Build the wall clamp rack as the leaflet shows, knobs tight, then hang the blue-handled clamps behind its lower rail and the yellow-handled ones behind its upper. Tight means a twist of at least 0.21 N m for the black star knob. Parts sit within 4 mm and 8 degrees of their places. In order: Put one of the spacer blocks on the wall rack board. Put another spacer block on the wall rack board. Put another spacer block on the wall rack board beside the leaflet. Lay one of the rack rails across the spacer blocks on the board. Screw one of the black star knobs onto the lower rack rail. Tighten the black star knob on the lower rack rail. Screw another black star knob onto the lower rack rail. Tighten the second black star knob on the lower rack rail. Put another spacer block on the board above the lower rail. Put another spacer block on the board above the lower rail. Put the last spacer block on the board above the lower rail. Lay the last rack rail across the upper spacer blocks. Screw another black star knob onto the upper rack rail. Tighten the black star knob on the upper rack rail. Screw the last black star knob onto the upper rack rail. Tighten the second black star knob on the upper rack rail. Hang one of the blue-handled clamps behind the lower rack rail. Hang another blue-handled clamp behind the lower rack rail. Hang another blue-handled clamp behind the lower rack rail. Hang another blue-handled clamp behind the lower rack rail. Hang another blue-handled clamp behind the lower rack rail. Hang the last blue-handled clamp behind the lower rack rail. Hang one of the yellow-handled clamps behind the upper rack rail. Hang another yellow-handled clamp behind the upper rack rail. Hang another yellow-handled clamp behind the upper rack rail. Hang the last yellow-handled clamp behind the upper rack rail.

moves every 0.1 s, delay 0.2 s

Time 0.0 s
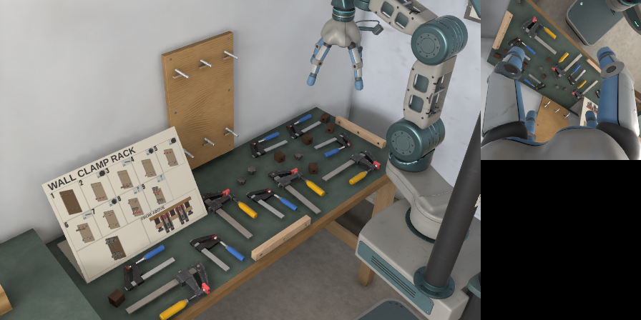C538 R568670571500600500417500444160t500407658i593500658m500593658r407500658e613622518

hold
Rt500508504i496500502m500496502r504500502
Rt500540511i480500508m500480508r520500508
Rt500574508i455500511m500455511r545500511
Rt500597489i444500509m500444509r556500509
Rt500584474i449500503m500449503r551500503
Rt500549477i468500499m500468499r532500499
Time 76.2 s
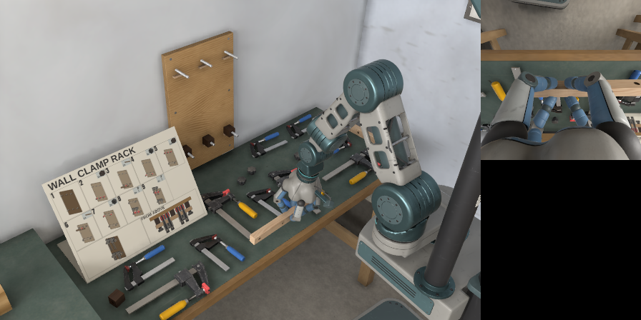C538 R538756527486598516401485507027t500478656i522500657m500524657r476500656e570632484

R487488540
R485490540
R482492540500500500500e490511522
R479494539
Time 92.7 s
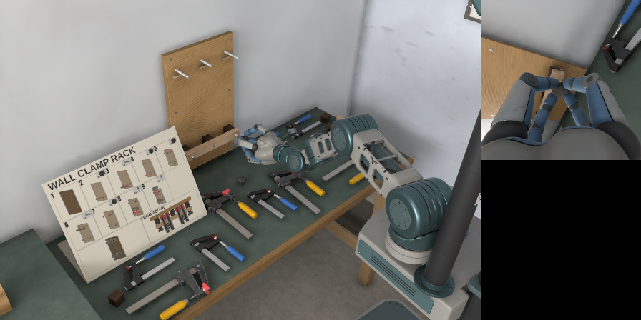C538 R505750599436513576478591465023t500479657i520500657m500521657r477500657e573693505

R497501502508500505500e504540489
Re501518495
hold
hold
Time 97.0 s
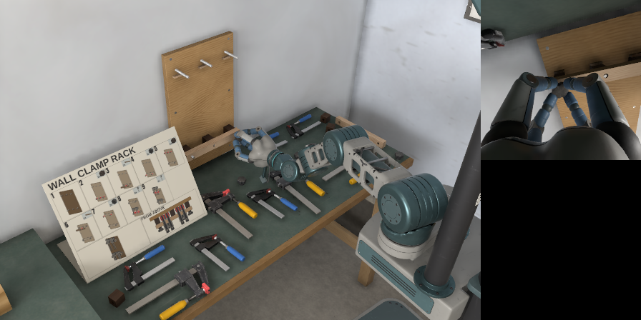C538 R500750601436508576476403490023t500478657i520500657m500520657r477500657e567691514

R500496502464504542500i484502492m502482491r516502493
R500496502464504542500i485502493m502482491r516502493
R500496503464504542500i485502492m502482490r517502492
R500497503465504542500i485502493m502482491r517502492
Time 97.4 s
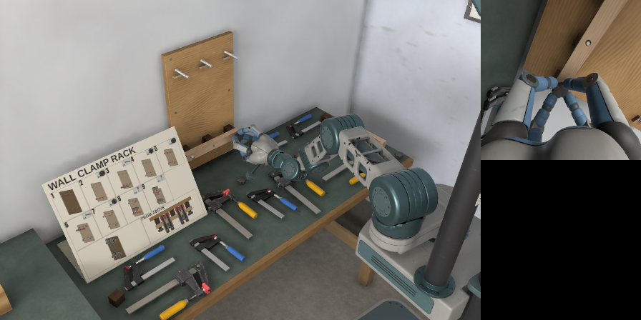C538 R500750601435507576537416540023t500478657i519500657m500520657r477500657e566687521

R501497503465504542500i485502493m502482491r517502492
R501498503464503542500i486502493m502481491r517502492
R501498503464503542500i486502493m502481491r517502492
R501499503464504541500i486502493m502481490r517502491
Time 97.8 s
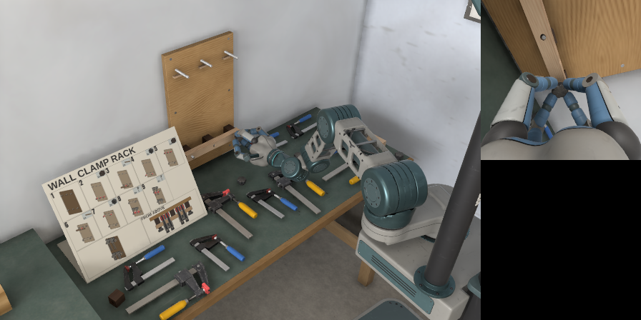C538 R501750602435507576574482565023t500479657i519500656m500521657r477500657e565685530

R500499503464504541500i486502493m501481490r518502491
R500500502464504542500i486502493m501481490r518502491
R500500502464504542500i486502493m501481490r518502491
R500500501464504542500i486502493m501480490r518502491
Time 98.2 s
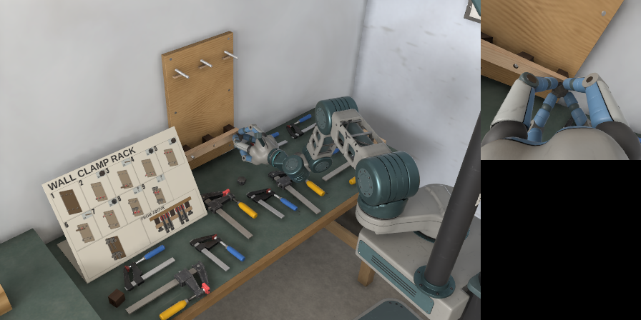C538 R501750602435507576568551553023t500479657i519500656m500521657r477500657e564685539

R500500501465503541500i486502493m501480490r517502492
R500500501470503535500i486502493m501480490r517502492
R499500501475503528500i485502493m501480490r517502492
R499500501482502521500i485502493m501480490r517502492
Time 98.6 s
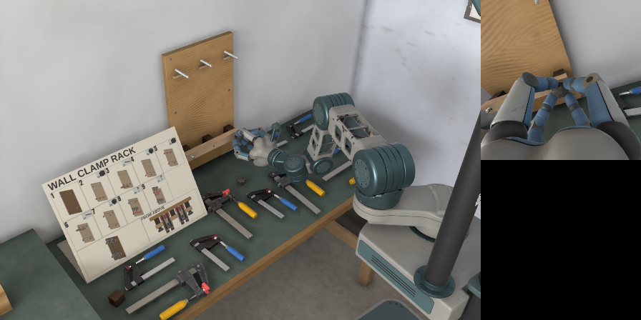C538 R501750602435507576517598505023t500480657i519500657m500521657r477500657e564688546

R499500501488501514500i485502493m501480490r517502492
R499500501494500507500i485502493m501480490r517502492
Ri485502493m501480490r517502492
Ri485502492m501480489r517502492
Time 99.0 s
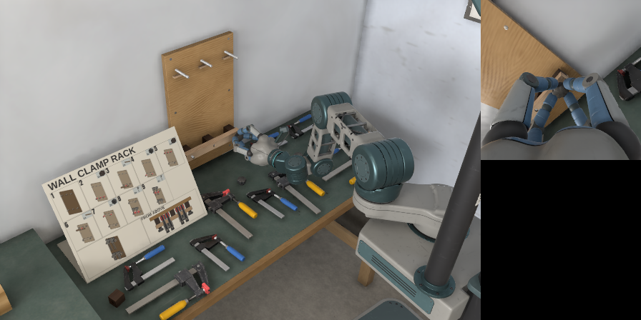C538 R501750602435507576494599486023t500480657i520500657m500522657r477500657e564689549

Ri485503492m501480489r517503492
Ri485503493m501480490r517503493
R501500500i485503493m501480490r517503492
R502500499i485503493m501480489r517503492
Ri485503493m502479489r517503492e501498495
R501500499i485503493m502479489r517503492
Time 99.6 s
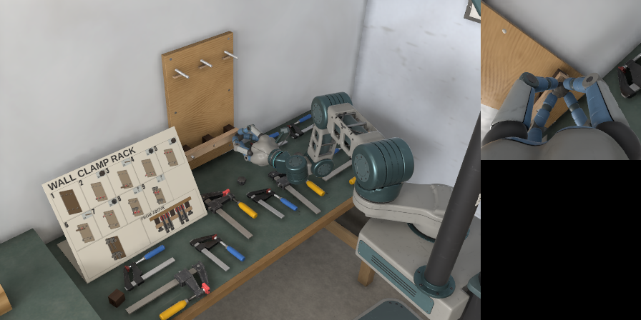C538 R501750602435507576493599486023t500479657i520500657m500522657r477500657e564690549

Ri485503493m502479489r517503492
Ri485503492m502479489r516503492
Ri485503492m502479489r517503492
Ri485503492m502479489r517503492
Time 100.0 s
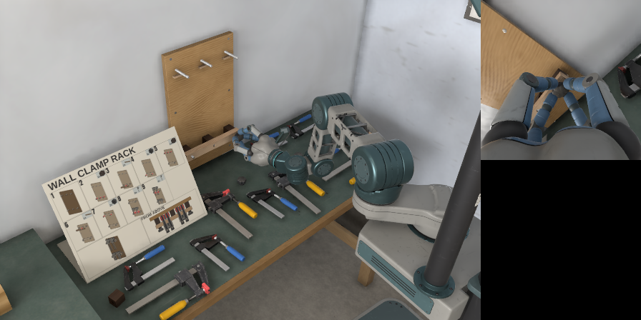C538 R501750602435507576493599486023t500479657i520500657m500521657r477500657e564689548

Ri485503493m502479489r517503492
Rt500511495i485503493m502479489r517503492
Rt500509496i488502494m501483491r513502494
R501499499t500504499i495501498m501493497r505501498
R500498499501500499500t500499500i501500500m500501500r499500500
R499498499507500493500t500497500i503500500m500503500r497500500
R499498499514499484500t500495500i505500500m500504500r495500500
R500499499522498474500t500494500i507500500m500505499r494500500
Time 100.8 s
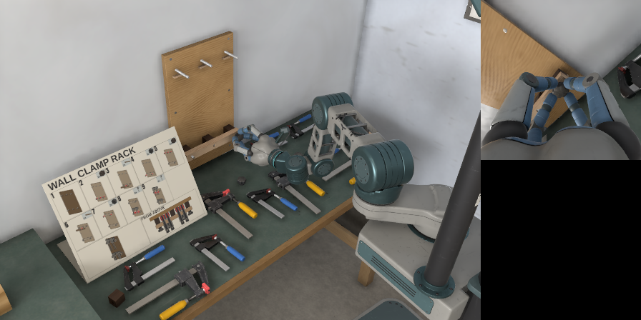C538 R501750602435506576501600493029t500477657i523500657m500525658r475500657e564689547

R501500500530497466500i507500499m500504499r497500500
R500500500534497462500i504500500e502496480
R500500500534497461500i501500500m500501500e501496478
R500500499533497461500
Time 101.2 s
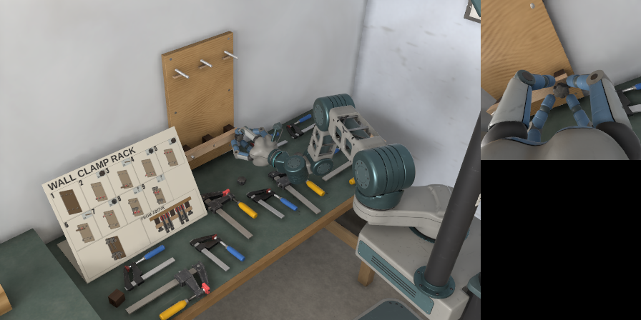C538 R501750602435506576548581535038t500472657i529500657m500529657r471500657e565687541

R501499500533497461500m500499500
R501500500534497462500
R500500500534497462500
R500500500534497461500
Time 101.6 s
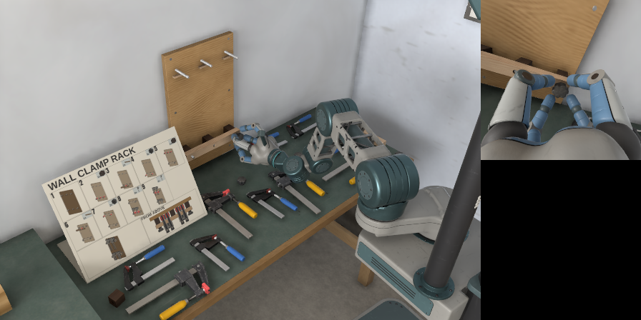C538 R501750602435506576575517564038t500472657i529500657m500529657r471500657e565687533

R500500500534497461500
R501500499534497462500
R501500500534497462500
R500500500534497461500
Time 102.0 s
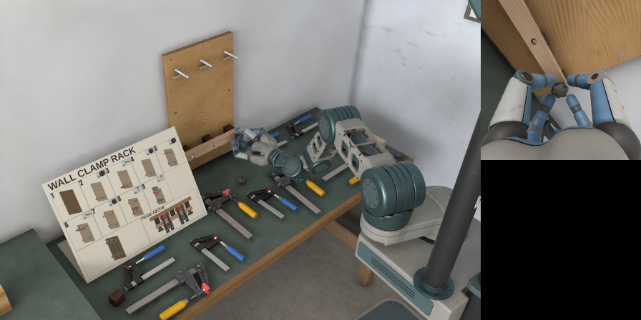C538 R501750602434505575564452560037t500472657i529500657m500528657r471500657e566688526

R500500500533497461500
R500500500534498462500
R501500500534497462500
R500500499534497461500
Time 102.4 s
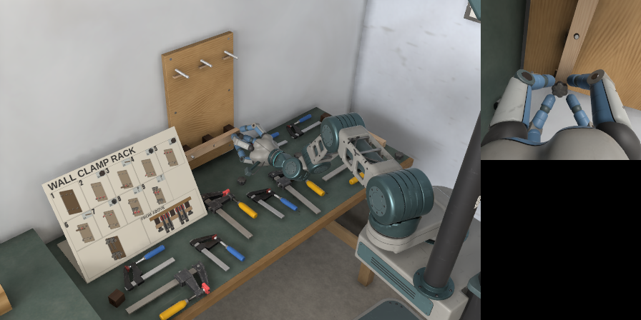C538 R501750602434505575512402517037t500472657i529500657m500528657r471500657e567690520

R501500499534497461500
R500500499534497461500
R500500500534497462500e504512481
R500500500534497462500
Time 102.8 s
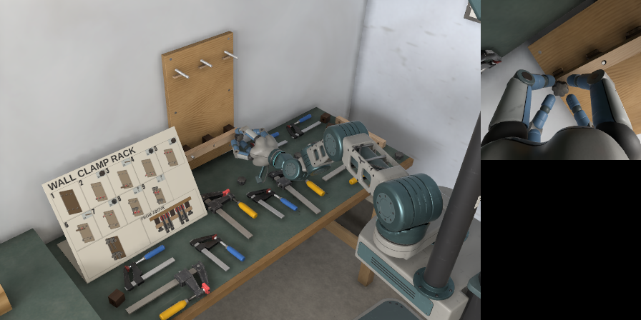C538 R501750602434506575462411474037t500472657i529500657m500528657r471500657e569693514

R501500500534497462500
R501500501534498461500
R499500500534497461500
R499499499534497462500
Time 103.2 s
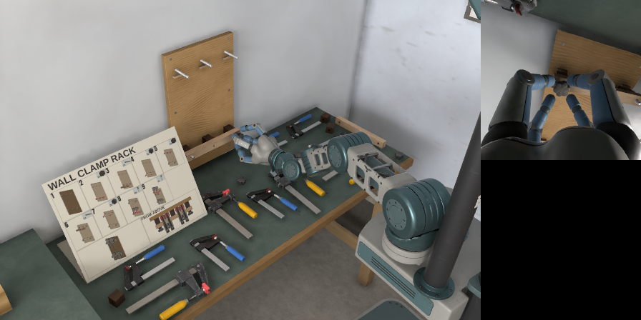C538 R501750602434507575427468440037t500472657i529500657m500528657r471500657e571697508

R500500500533497463500e504511489
R501501500528498469500
R500500500521498477500
R500501500511499487500
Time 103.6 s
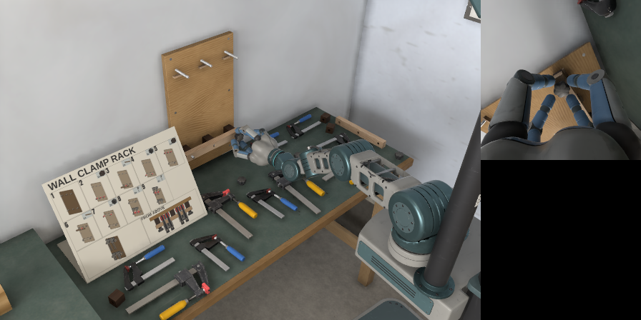C538 R501750602435507575431537437037t500472657i529500657m500528657r471500657e572701505

hold
hold
hold
Rt500503500i496500500m500496500r504500500
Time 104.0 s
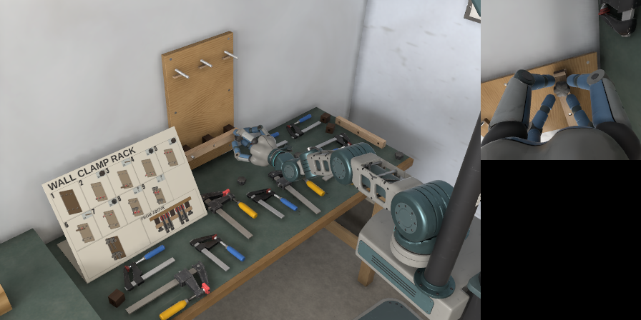C538 R501750602435507575437551441037t500472657i529500657m500528657r471500657e573702504

Rt500504500
Ri495500500m500496500r504500500
Rt500504500i495500500m500496500r504500500
Rt500504500i495500500m500496500r504500500
Ri501500500m500501500r504500500
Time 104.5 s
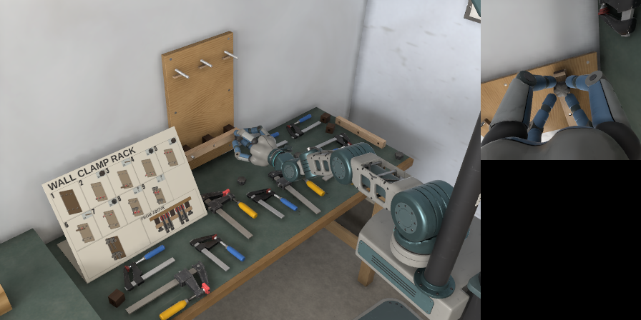C538 R501750602435507575437550441029t500476657i525500658m500525657r476500657e573702504

Rt500499500r505500500
Rt500501499i495500498m500496498r502500499
Rt500505497i487500495m500488495r507500496
R500500501t500509497i483500494m500485494r512500494
Rt500508497i485500494r512500494
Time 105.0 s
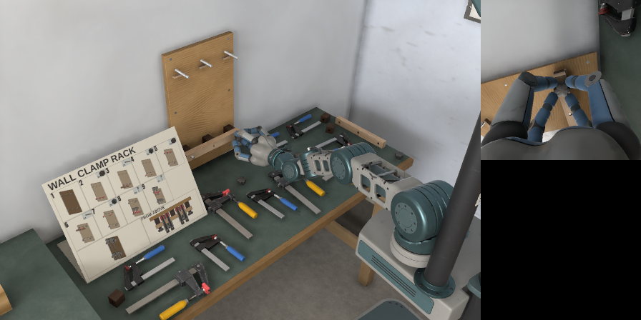C538 R501750602435507575437550441026t500478657i524500658m500524657r479500657e573702504

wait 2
R499499501
hold
Ri485500493m500486494r512500494
R500499501500500501500t500508496i483500492m500484493r514500493
R500499501494501507500t500510496i481500491m500482492r515500493
R500499501486502515500t500508496i483500492m500484493r513500494
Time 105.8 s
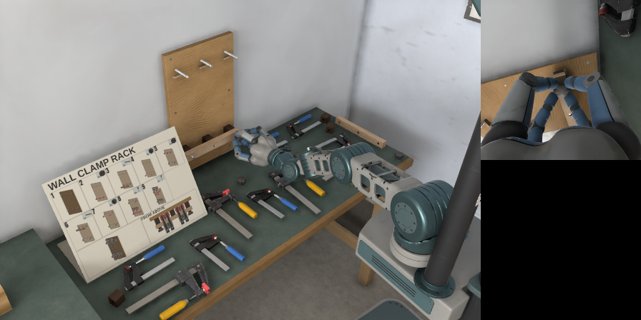C538 R501750602435507575437550441024t500480656i523500658m500523657r480500656e572702504

R500499500477502526500t500509496i481500491m499483492r515500493
R500499501470503535500t500510495i480500490m499482491r516500492
R499499501467504538500
R499499500466504538500
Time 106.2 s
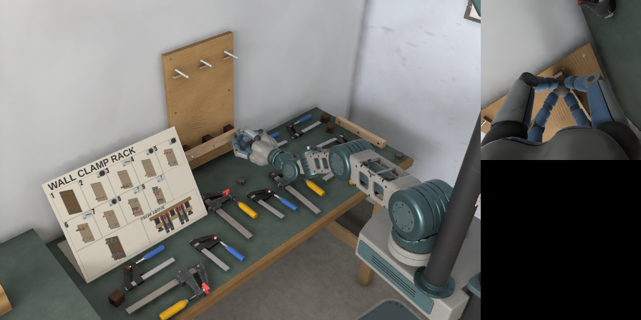C538 R501750602435507576425505434024t500480656i523500658m500522657r480500656e571699506

R499499500466503539500
R499499500466503539500
R499499500465503539500
R499499500465504539500m499483492
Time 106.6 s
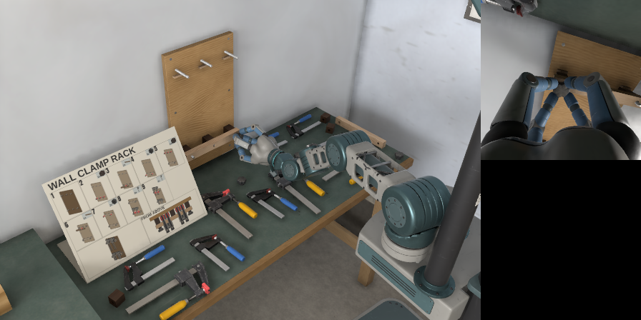C538 R501750602435507576440435454024t500479656i523500658m500522656r480500656e569695511

R499499500466504538500m499484493r515500493
R499498500466503538500
R499498500466503539500
R499498500466504539500
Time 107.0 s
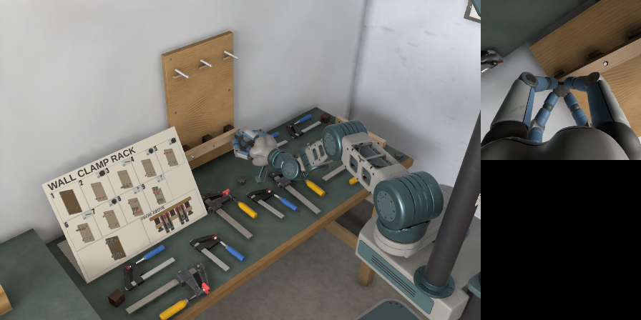C538 R501750602435508575488401500024t500479657i522500657m500521656r479500657e568690517

R499498501466504539500
R500498501466503539500i482499491m499485493r516499492
R500498500466503539500i482499491m499485493r517499491
R500498501466503538500i482499491m498485493r517499491
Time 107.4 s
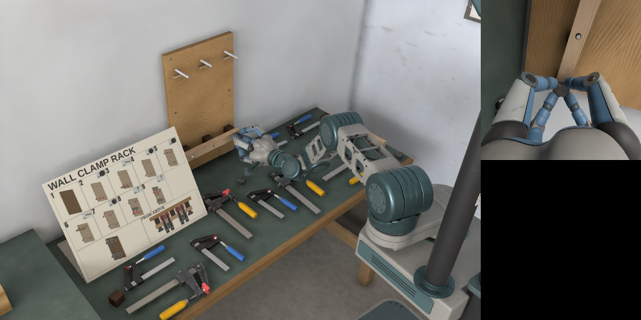C538 R501750602435507575544423545024t500479657i522500657m500521656r479500657e566688524

R499498501465503538500i482499491m498485493r517499491
R500498501465503539500i483499492m498484493r517499491
R500498501466504539500i483499492m498484493r517499491
R500498501466504538500i483499492m498484493r518499491
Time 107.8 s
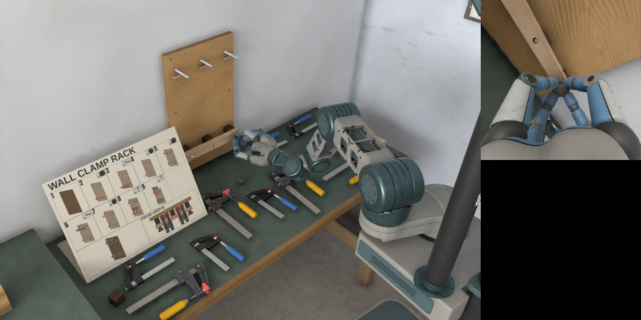C538 R501750602434507575574489566024t500479656i521500656m500522656r479500657e565686532

R500498501466503538500i483498492m498484492r518498491
R500498501466503539500i483498492m497483492r518498491
R500498501466503539500i483498492m497483492r518498491
R500498501466504539500i483498492m497483492r518498491
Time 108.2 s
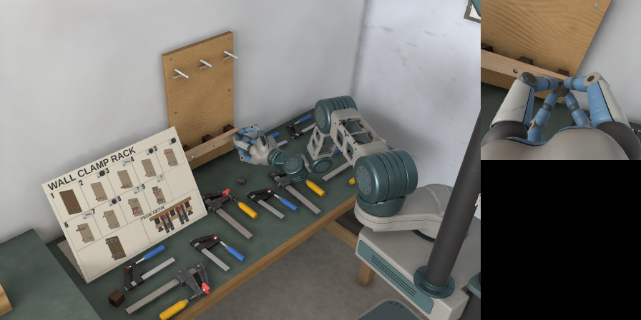C538 R500750602434507575558568544023t500480656i521500656m500522657r479500657e565686540

R500498501466504539500i483498492m497483492r518498491
R500499501467503538500i483498493m497482492r518498491
R501499501473502531500i483498492m497482491r518498491
R500499501480502523500i483499492m497482491r518499491
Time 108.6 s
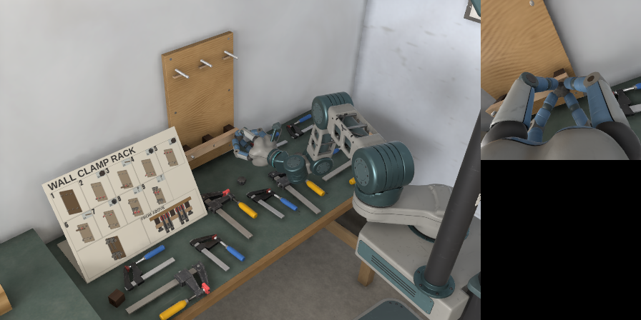C538 R500750602435507575516599505023t500480656i521500657m500522657r479500657e564688547

R500499501489501513500i483499492m497482491r518499491
R500499501496500505500t499510496i483499492m497482491r518499491
Rt499510496i483499492m497482491r518499491
Rt499510496i483499492m497482491r518499491
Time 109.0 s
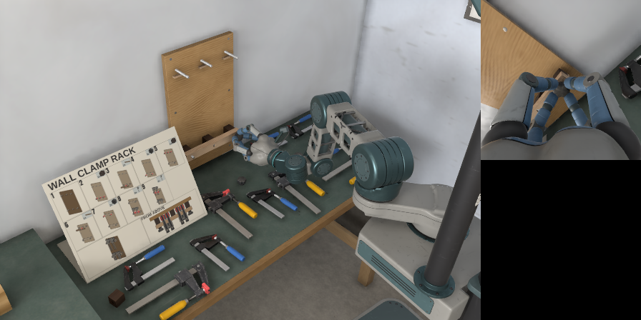C538 R501750602435507575493599485023t500480656i522500657m500523657r479500657e564689550

Rt499508497i486499494m497485493r514499493
R501499501t500503499i495500498m499494498r506500498
R501500501502500498500t500499500i501500500m500501500r499500500e501498496
R501500501507500492500t500497500i503500500m500503500r497500500e502496489
R501500501514499484500t500495500i505500500m500504500r496500500e502494484
R501501500523498474500e502495482
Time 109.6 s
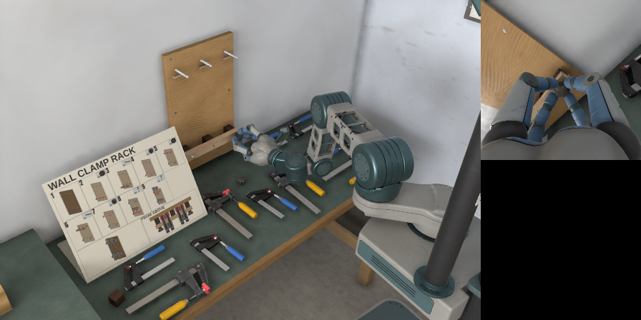C538 R501750602435507575495599487026t500479656i523500657m500524658r478500658e564689548

R500501499530497465500t500498500r498500500
R500500499533497461500i501500500
R500500500534497461500
R500500500534496461500
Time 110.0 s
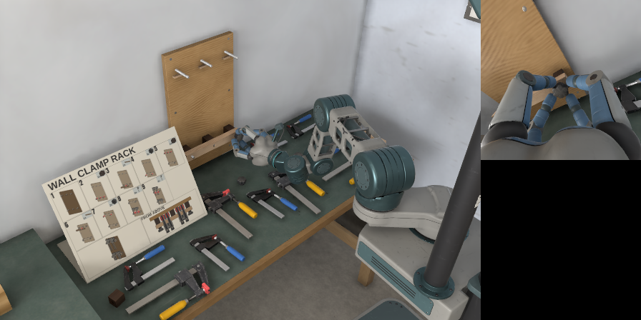C538 R501750602435506575536591523033t500475656i527500657m500527658r474500658e565687541

R500500499534496461500r499500500
R501500500534497462500t500498501i501500500r498500500
R501500500534497462500
R500500500534497461500
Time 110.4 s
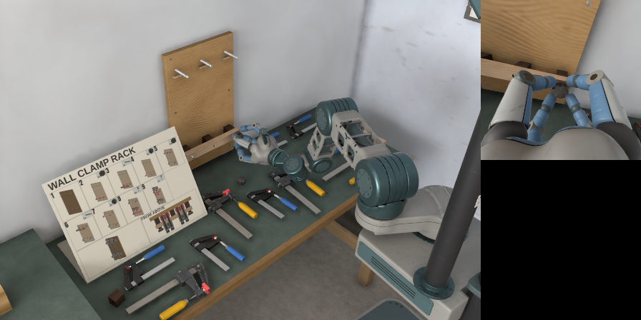C538 R501750602434506575572535560034t500475656i527500657m500528658r473500658e565687534

R500500499534497462500t500499500m500501500
R500500499534497462500t500499500
R501500500534497461500t500499500
R501500500534497461500
